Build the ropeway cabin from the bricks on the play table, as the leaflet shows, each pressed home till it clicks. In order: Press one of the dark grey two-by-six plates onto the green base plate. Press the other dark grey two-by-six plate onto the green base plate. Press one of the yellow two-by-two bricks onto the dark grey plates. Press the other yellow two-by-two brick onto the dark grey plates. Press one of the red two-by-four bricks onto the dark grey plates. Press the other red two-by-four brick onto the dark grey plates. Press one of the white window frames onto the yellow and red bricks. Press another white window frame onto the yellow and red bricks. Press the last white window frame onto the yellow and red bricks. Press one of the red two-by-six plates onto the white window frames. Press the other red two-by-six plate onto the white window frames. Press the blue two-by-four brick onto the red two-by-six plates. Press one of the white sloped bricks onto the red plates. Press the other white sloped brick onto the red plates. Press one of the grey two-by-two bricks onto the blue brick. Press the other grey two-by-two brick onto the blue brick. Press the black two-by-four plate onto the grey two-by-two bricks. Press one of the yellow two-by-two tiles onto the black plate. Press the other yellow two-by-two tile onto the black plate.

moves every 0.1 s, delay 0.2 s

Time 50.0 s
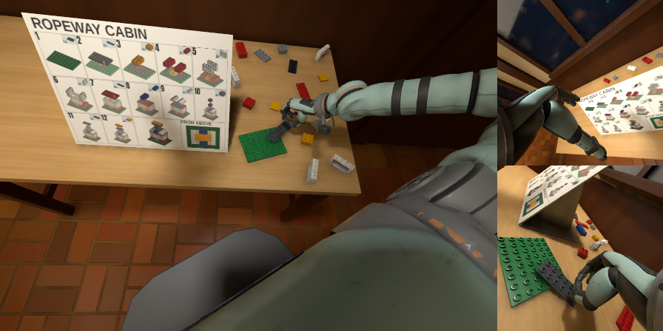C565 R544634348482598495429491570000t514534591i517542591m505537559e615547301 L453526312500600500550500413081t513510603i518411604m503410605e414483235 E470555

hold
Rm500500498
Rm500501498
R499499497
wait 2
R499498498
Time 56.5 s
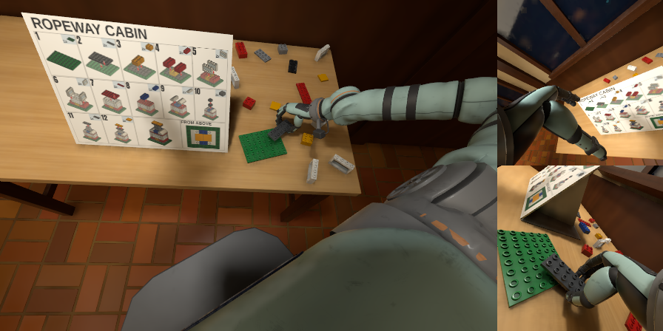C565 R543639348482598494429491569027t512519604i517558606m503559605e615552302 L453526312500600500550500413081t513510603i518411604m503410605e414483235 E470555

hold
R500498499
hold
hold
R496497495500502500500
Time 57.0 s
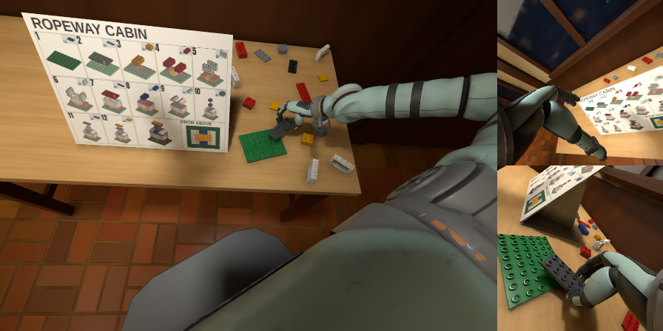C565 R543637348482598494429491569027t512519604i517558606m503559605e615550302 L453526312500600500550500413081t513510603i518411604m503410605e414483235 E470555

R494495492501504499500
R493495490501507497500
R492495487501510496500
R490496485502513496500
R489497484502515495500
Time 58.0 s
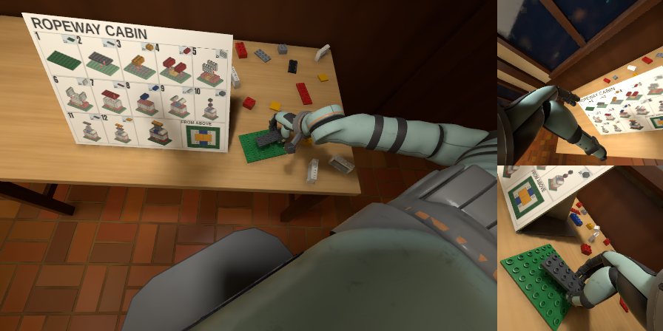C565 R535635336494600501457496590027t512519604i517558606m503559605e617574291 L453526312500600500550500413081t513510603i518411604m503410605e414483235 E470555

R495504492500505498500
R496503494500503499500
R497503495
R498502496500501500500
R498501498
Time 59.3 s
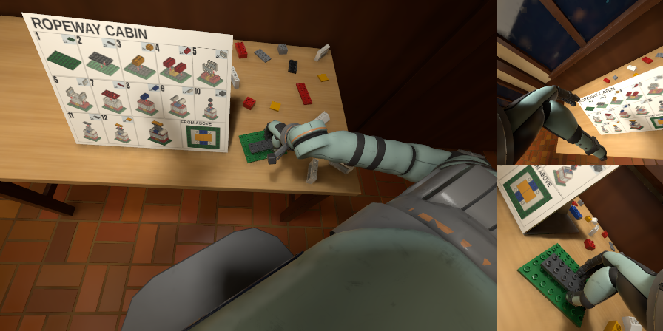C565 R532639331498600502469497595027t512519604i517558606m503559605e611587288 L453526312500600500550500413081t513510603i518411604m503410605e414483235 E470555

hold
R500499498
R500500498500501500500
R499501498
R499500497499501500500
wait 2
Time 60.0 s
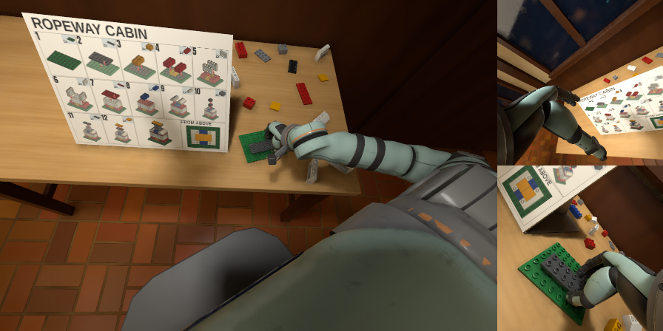C565 R532639331498600502470497595027t512519604i517558606m503559605e611588287 L453526312500600500550500413081t513510603i518411604m503410605e414483235 E470555

R500499499
hold
hold
R500499499
R500500500501501499500
hold
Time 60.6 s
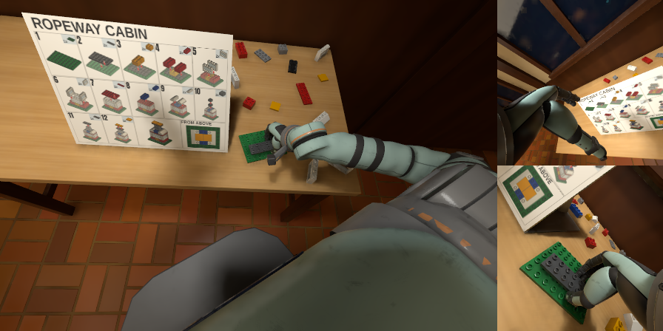C565 R532640331498600501470498595027t512519604i517558606m503559605e611588287 L453526312500600500550500413081t513510603i518411604m503410605e414483235 E470555

R500499499
R500498499
hold
R500497499
hold
R501497499
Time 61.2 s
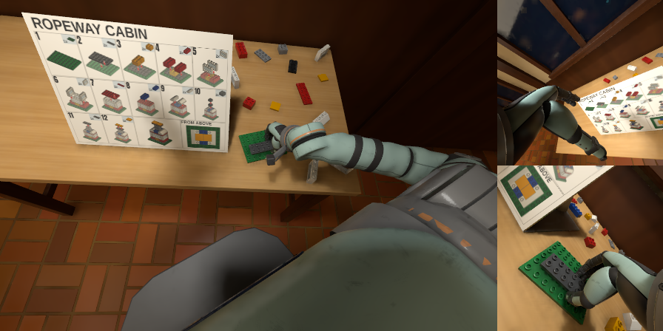C565 R532640331498600502471498596027t512519604i517558606m503559605e611589287 L453526312500600500550500413081t513510603i518411604m503410605e414483235 E470555

R501497499
R500497499
R499497499
R499497499
R500497499
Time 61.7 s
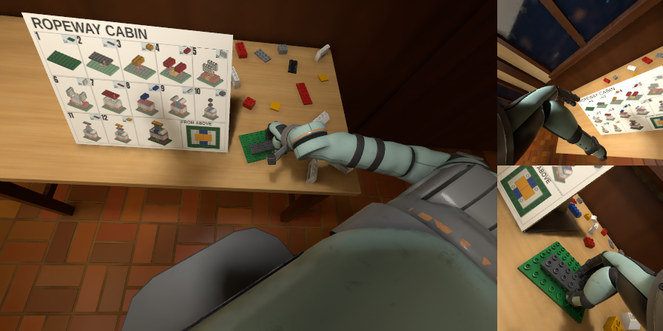C565 R532639331498600502471498596027t512519604i517558606m503559605e611588287 L453526312500600500550500413081t513510603i518411604m503410605e414483235 E470555

R500497499
hold
hold
R499500499
R499501498
R500501498
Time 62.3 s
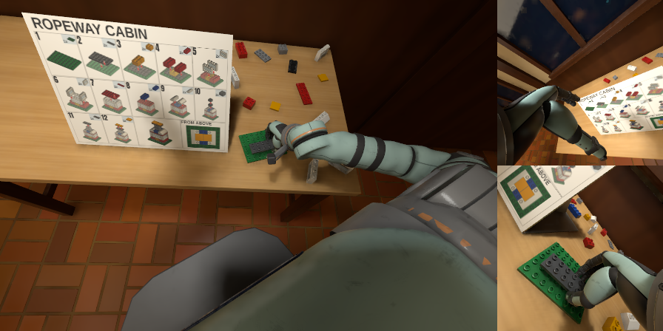C565 R532638331498600502471498596027t512519604i517558606m503559605e611588287 L453526312500600500550500413081t513510603i518411604m503410605e414483235 E470555

R500500498
hold
R499499499
hold
hold
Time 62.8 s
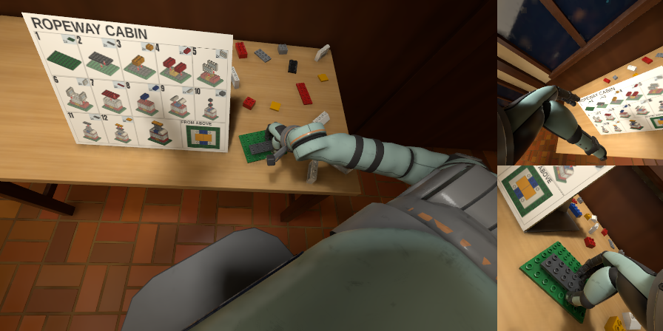C565 R532639331498600502471498596027t512519604i517558606m503559605e611589287 L453526312500600500550500413081t513510603i518411604m503410605e414483235 E470555

hold
R501499499500499501500
hold
R500500500
hold
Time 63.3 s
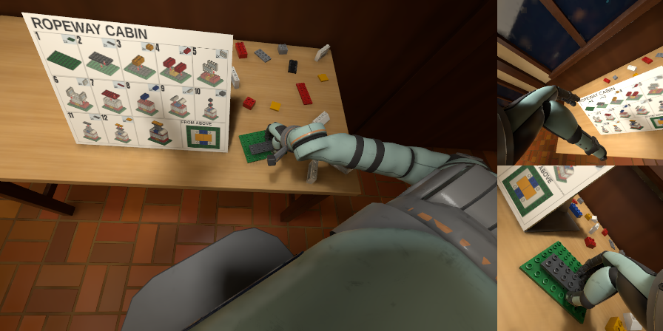C565 R532640331498600502470497595027t512519604i517558606m503559605e611588287 L453526312500600500550500413081t513510603i518411604m503410605e414483235 E470555

R500498499
hold
hold
hold
hold
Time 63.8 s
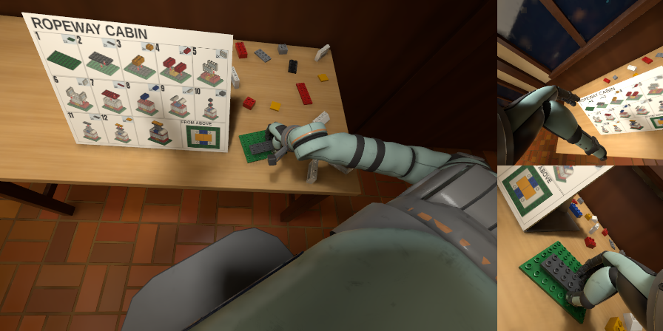C565 R532640331498600502470498595027t512519604i517558606m503558605e612588287 L453526312500600500550500413081t513510603i518411604m503410605e414484235 E470555

hold
R499499499t502514497i500489497
Rt502511498i500491497m500496499
Rt502509499i500493498m500497499
Rt501503500i500497499m500499500
R500499499
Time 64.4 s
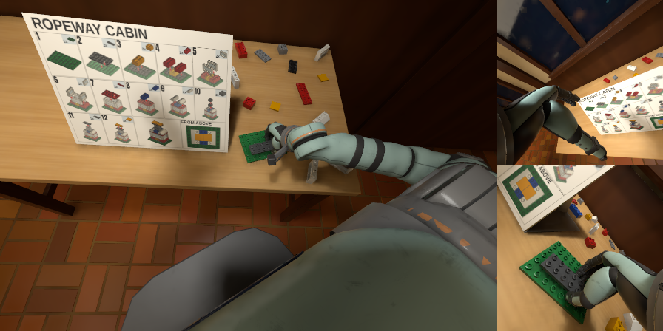C565 R532640331498600502470497595027t512519604i517558606m503558605e611588287 L453526312500600500550500413081t513510603i518411604m503410605e414483235 E470555

hold
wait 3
R499498499
hold
R500499499
hold
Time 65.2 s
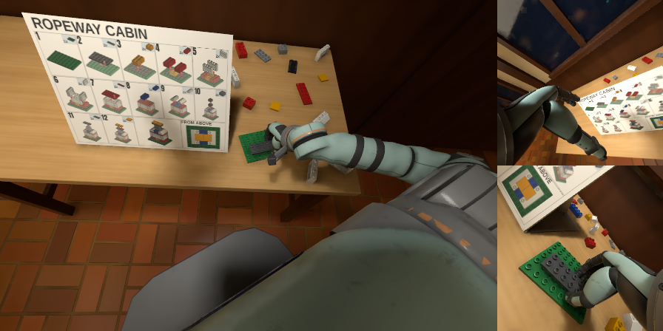C565 R532640331498600502470498595029t513517605i517558605m503559605e611588287 L453526312500600500550500413081t513510603i518411604m503410605e414483235 E470555

hold
R500498499
R500497500
hold
hold
hold
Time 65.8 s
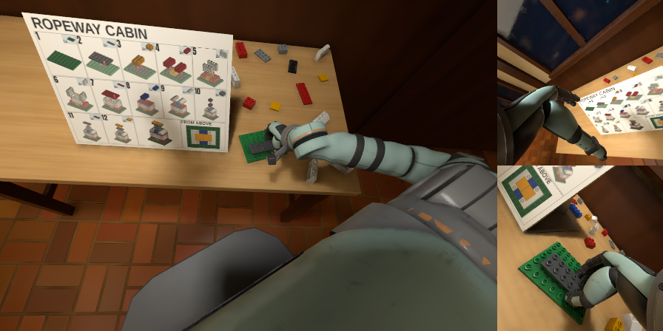C565 R532639331498600502470498595029t513517605i517558605m503559605e611588287 L453526312500600500550500413081t513510603i518411604m503410605e414483235 E470555

Rt500502500i500498500m500499500
Rt500501500i500499500m500499500
Rt500499500i500501500m500501500
Rt500498500i500502500m500502500
Rt500498500i500503500m500503500
Rt500497500i500503500m500504500
Rt500498500i500504500m500504500
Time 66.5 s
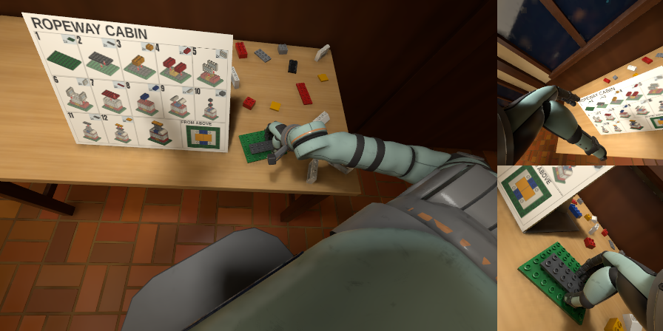C565 R532639331497600502470497595031t513516605i517559605m503559605e611588287 L453526312500600500550500413081t513510603i518411604m503410605e414483235 E470555

Rt500499500
hold
Rt500501500
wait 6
R500496498
R500493498
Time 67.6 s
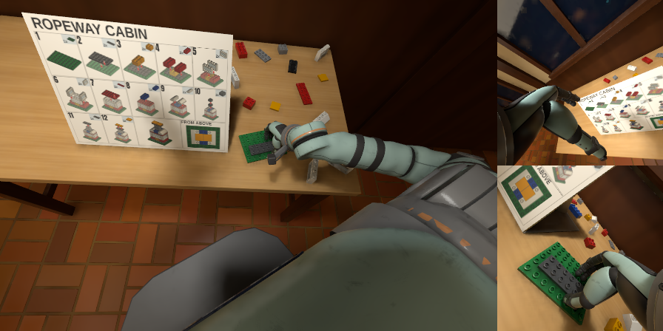C565 R532639331497600502470497595037t513515605i517564606m503564605e611588287 L453526312500600500550500413081t513510603i518411604m503410605e414483235 E470555

R499491498
R498491498
R499494498
hold
hold
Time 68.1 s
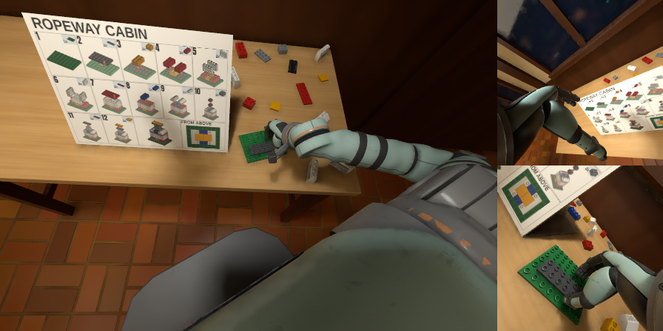C565 R532636331497600502470497595037t513515605i517564606m503564605e612587288 L453526312500600500550500413081t513510603i518411604m503410605e414483235 E470555

R497498498t500504500i500497500m500497500
R493498496499500499500t500506500i500494500m500495500
R492499496499500498500m500495500
R492499496499500498500t500506500i500494500m500495500
Rt500505500i500494500m500495500
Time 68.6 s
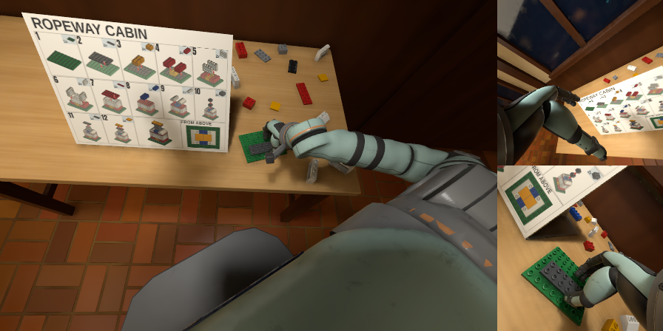C565 R530636330498600501470499595030t513518605i517560606m503561605e610589288 L453526312500600500550500413081t513510603i518411604m503410605e414483235 E470555

Rt500505500i500494500m500495500
Rt500505500i500494500m500494500
Rt500505500i500494500m500494500
Rt500506500i500494500m500494500
R499498499t500506500i500494500m500494500
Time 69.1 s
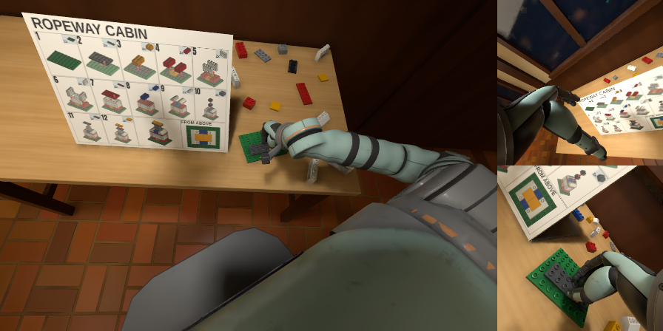C565 R528636329500600500470500595015t513525605i517552606m503553606e608591289 L453526312500600500550500413081t513510603i518411604m503410605e414483235 E470555

Rt500506500i500493500m500494500
Rt500506500m500494500
R500500499t500505499
R500501499t500510496i500492497m501496498
R500501498t502522490i499484493m501492496
